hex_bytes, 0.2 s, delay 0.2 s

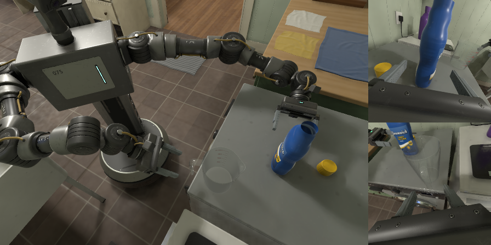R -69 606 255, 78 62 -11, -14 0 -99, 68. L 339 618 367, -37 21 -90, -92 0 38, 110. Camera 721, -6 82 56, 100 7 0

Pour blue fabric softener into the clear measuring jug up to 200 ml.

80A7F29027FE8137FA93E80C7F894C7C9801802341
